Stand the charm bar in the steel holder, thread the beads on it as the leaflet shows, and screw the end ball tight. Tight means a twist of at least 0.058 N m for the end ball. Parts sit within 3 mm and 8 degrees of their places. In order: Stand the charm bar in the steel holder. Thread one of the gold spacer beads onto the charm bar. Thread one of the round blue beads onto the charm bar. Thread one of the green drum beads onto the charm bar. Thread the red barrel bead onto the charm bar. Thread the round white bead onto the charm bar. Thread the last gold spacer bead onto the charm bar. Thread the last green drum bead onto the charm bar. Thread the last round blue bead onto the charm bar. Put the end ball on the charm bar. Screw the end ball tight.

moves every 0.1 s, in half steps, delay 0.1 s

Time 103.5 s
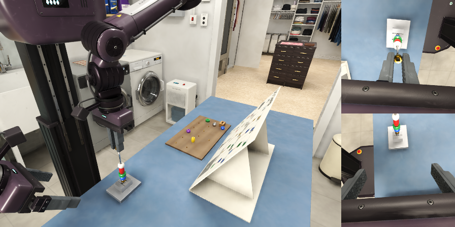C528 R436589322539574555581500442110e344521314 L460587355500600501419500559012e506484402

hold
L500500506
hold
L501498504
hold
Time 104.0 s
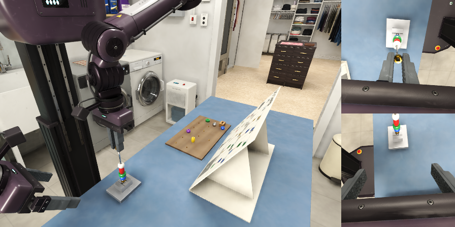C528 R436589322539574555581500442110e344521314 L460587356500600501419500559012e507484402

hold
L501502503
L503506503
L503506503
L501506503
L499506502
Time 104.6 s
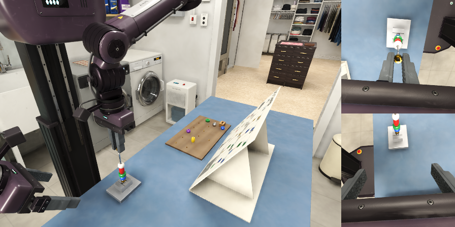C528 R436589322539574555581500442110e344521314 L461588356500600501419499559012e507485402

L499506504
L501504504
L501506503
L499508502
L499510504
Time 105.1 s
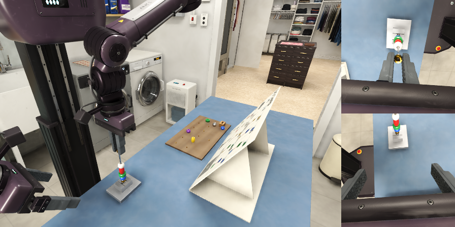C528 R436589322539574555581500442110e344521314 L461590356500600501419500559012e506486402

L499510504
L499512504
L499514504
L499516504
L499516502
